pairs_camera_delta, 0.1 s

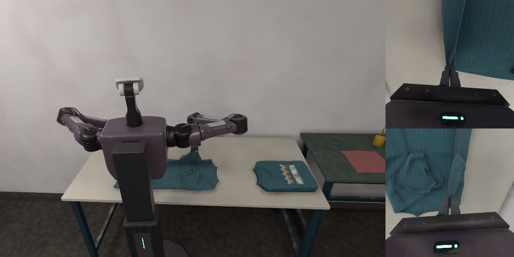R 10 160 1673, 4 71 70, -11 -69 71, 5. L -469 195 1789, 5 70 71, -6 71 -70, 2. Base. Camera 1123, -3 -87 -50

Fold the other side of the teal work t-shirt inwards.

R: position x=+0 y=+26 z=-14 rotation rx=+0.9 ry=+0.0 rz=-0.1 grip=+2 | L: position x=+0 y=+9 z=-6 rotation rx=+2.3 ry=+0.0 rz=-0.1 grip=-2 | base forward=+0 left=+0 turn_left=+0.0
